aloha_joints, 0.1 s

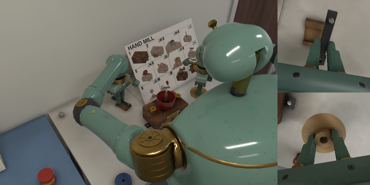R joints 79 50 -83 110 109 -105 49, 457 -224 875, 1 1 -100, 70 -71 0, 31. L joints 82 21 -79 71 107 -107 -72, 582 129 869, 2 0 -100, -44 90 -1, 14. Torso joints 296. Base. Camera -238 424 1731, 66 -31 -69, -45 -89 -2
[1.425, 0.365, -1.378, 1.232, 1.861, -1.866, -1.248, 0.13, 1.388, 0.867, -1.442, 1.927, 1.896, -1.830, 0.852, 0.28, 0.296, 0.000, 0.000, 0.000]

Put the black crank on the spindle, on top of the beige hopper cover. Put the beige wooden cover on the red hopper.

[1.460, 0.510, -1.389, 1.464, 1.961, -1.937, -1.125, 0.00, 1.508, 0.799, -1.461, 1.949, 2.033, -1.916, 0.982, 0.00, 0.296, 0.000, 0.000, 0.000]
